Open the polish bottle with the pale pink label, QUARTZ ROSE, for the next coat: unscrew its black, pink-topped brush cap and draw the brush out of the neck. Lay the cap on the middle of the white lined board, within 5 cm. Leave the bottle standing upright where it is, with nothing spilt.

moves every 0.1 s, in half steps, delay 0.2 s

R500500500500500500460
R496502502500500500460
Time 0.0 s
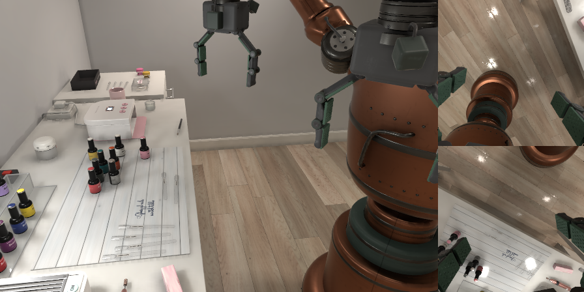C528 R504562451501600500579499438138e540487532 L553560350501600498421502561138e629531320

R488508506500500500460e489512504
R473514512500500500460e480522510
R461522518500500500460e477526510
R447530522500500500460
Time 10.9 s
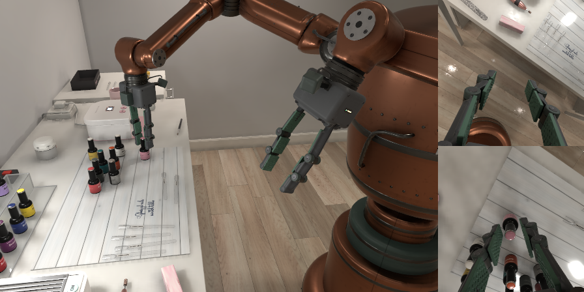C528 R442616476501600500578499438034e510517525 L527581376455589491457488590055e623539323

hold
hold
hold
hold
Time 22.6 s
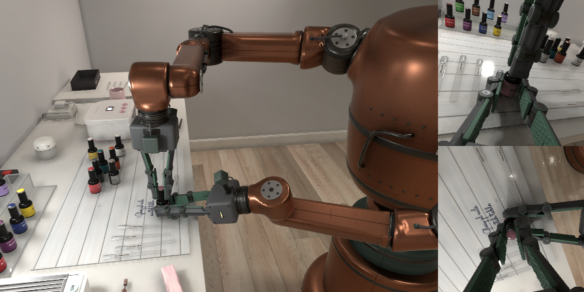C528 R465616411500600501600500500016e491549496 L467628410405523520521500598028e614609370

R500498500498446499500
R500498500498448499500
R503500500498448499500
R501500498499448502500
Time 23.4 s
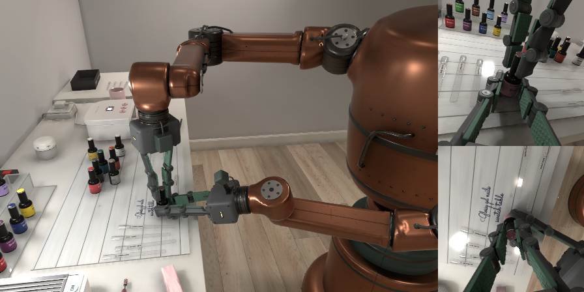C528 R465616411500600502581499559016e491550496 L467628410405523520521501598028e614609370

hold
hold
hold
R503498500498490499500
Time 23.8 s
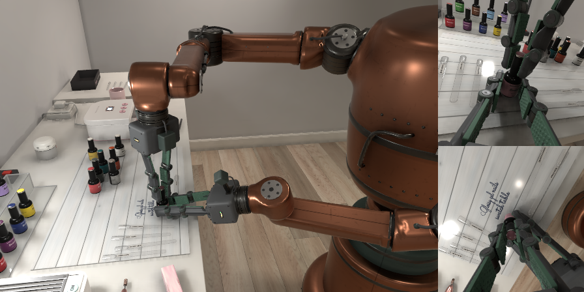C528 R465616411500600502569499573016e491550496 L467628410405524520521501598028e614608370

R502498501500454500500
R501498498500412500500
R501500498500382500500
R501500498498370499500
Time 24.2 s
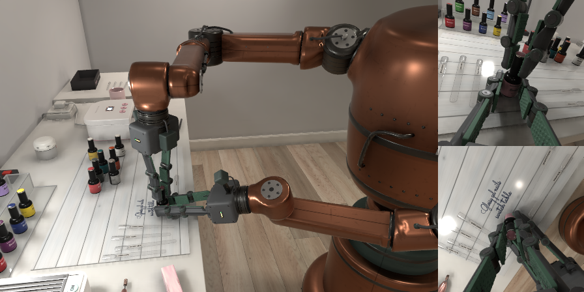C528 R465616411499600502558499581016e491550496 L467628410405523520521501598028e614608370

R501498498498368499500
R501498498498366499500
R501498498498366499500
R501500498498366499500
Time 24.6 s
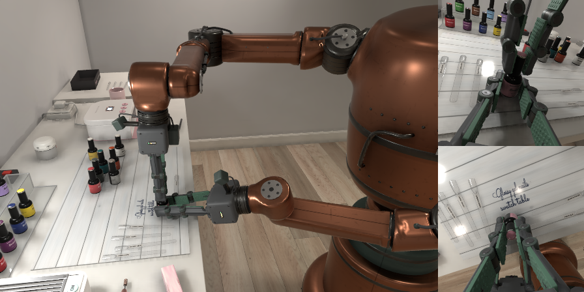C528 R464616410498600501488498599016e491550496 L467628410405524520521501598028e614608370

R501498498498378499500
R501498498498416499500
R501498498498456499500
hold
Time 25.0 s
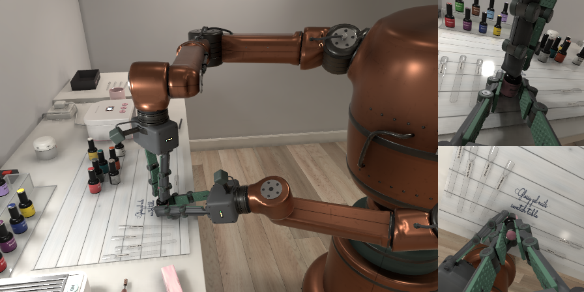C528 R464616410498600500423498564016e491551496 L467628410405524520521501598028e614608370

hold
hold
R500498500500500500500
R500496500
R500494500
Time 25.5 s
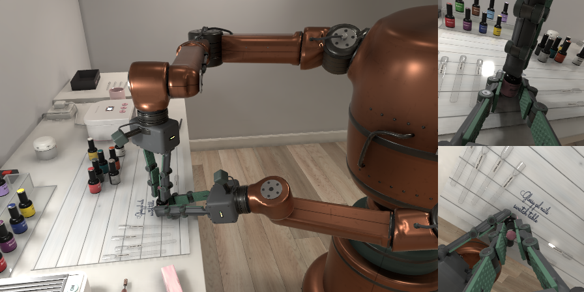C528 R464616410498600500416498555016e491551496 L467628410405524520521501598028e614608370

hold
hold
R501496498
hold
hold
R500498500500500500514
R502498501500500500510
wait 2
R500498500
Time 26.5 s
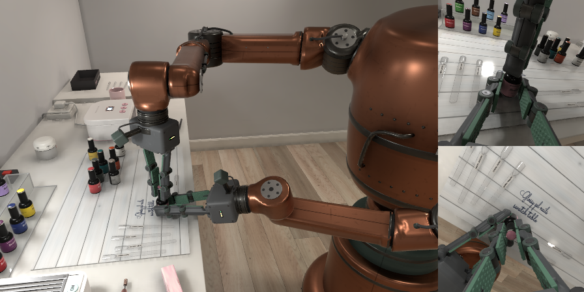C528 R464615410498600501416498555016e491551495 L467627410405523520521500598028e614608370

hold
hold
hold
hold
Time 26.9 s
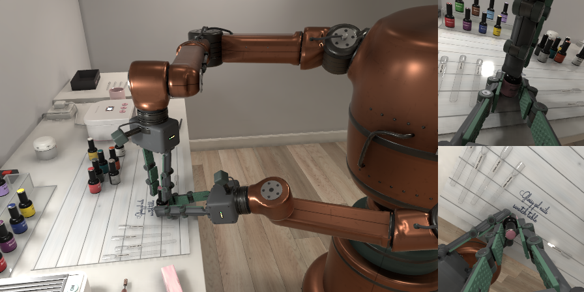C528 R464615410498600501416498555026e491551495 L467628410405523520521500598028e614609370

hold
R503500500500508500500
R503500500500546500500
R503500500500588500500
R502498501500622500500
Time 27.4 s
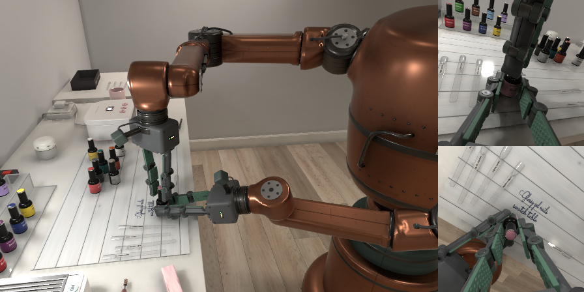C528 R464615410498600501418498557026e491551495 L467628410405523520521500598028e614609370

R502498501500636500500
R503500500500640500500
R503500500500640500500
R501500498500640500500
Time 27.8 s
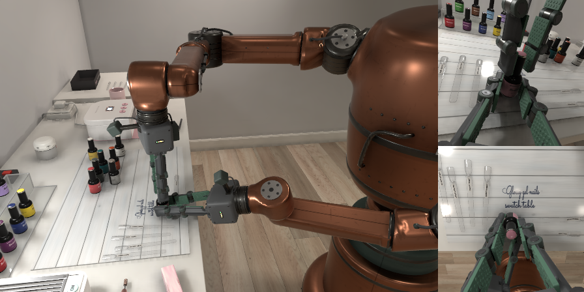C528 R464615410499600502472498596026e491551495 L467628410405523520521500598028e614609370

R500500500500640500500
R500500500500640500500
R502500501500640500500
R503500500500640500500
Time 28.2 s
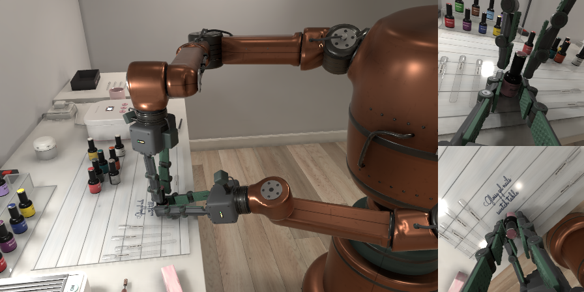C528 R465615410501600502551498586026e491552495 L467628410405523520521500598028e614609370

R503500500500640500500
R501498498499638502500
R500498500499638502500
R500498500500638500500
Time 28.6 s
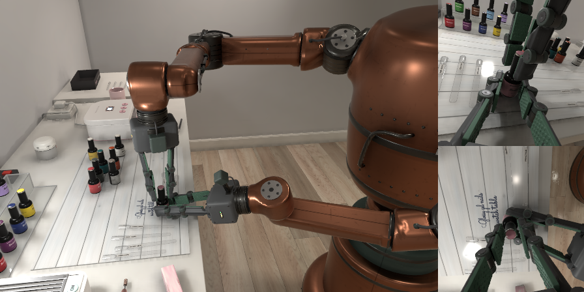C528 R465616410502600501597498522026e491553496 L467628410405523520521500598028e614609370

R502500501498612499500
R503500500498568499500
hold
R500498500500508500500
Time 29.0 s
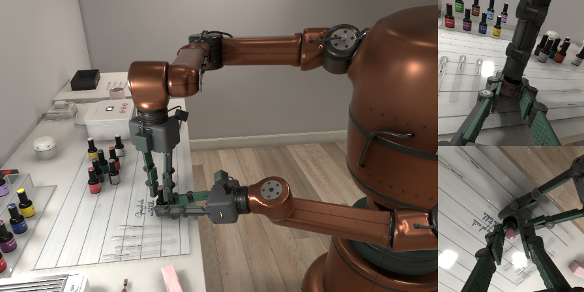C528 R465616410501600499587498451026e491553496 L467628410405523520521500598028e614609370

hold
hold
hold
R503498500500498500474
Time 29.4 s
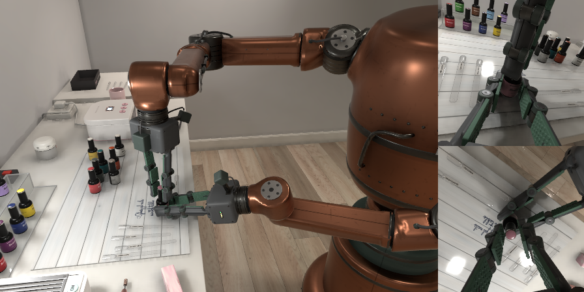C528 R465616410501600499583498445026e491554497 L467628410405523520521500598028e614609370

hold
hold
hold
hold
hold
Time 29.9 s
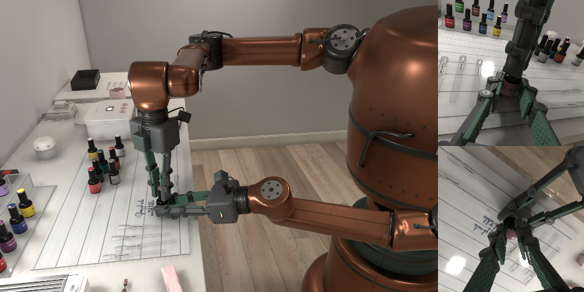C528 R465616410501600499584498445017e491554497 L467628410405523520521500598028e614609370

hold
hold
hold
hold
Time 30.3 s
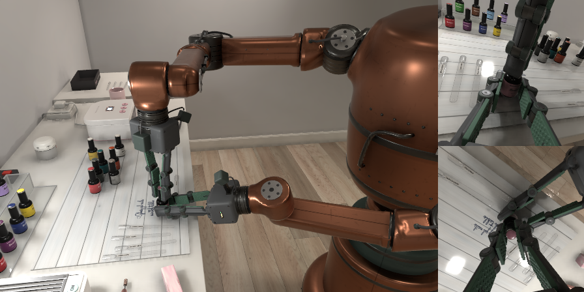C528 R465616410501600499584498446016e491554497 L467628410405523520521500598028e614609370

hold
R500498500500490500500
R500498500500450500500
R500498500500406500500
R500498500500372500500
R500498500500360500500
R500498500500358500500
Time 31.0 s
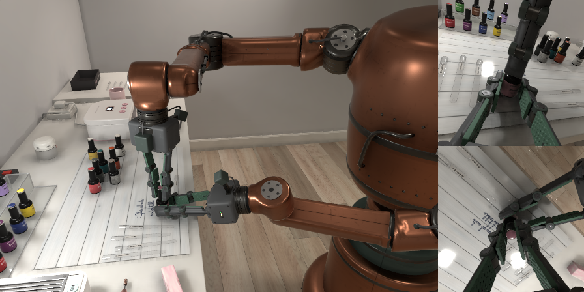C528 R465616410502600500594498466016e491554496 L467628410405523520521500598028e614609370

R501498498500356500500
R501498498500356500500
R501498498500356500500
R502498501498356499500
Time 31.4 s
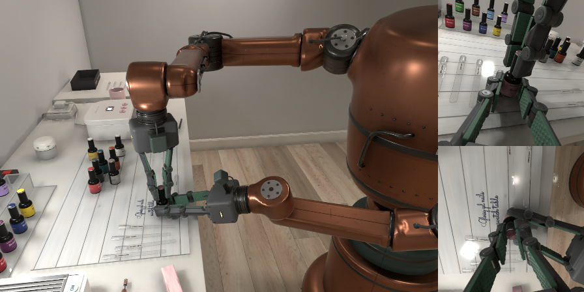C528 R465616411501600502589498546016e491554495 L467628410405524520521501598028e614608370

R502498501498356499500
R502498501498356499500
R501498498500356500500
R501498498500356500500
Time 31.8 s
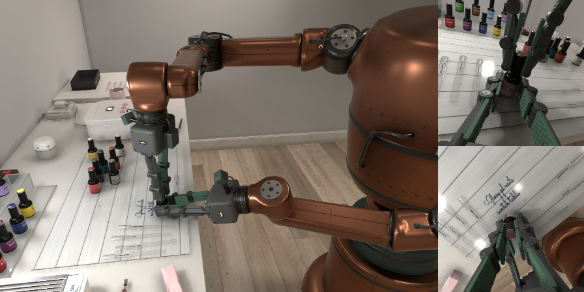C528 R465616411500600502525498597016e491554495 L467628410405524520521500598028e614608370

R501498498500356500500
R500498500498368499500
R500498500498408499500
R500498500498452499500
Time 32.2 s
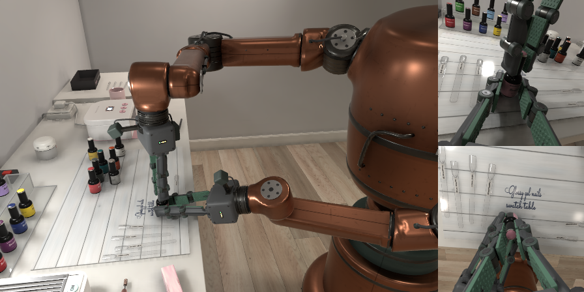C528 R465615410498600502445497583016e491554495 L467628410405524520521500598028e614608370

hold
hold
hold
R500498500500500500500
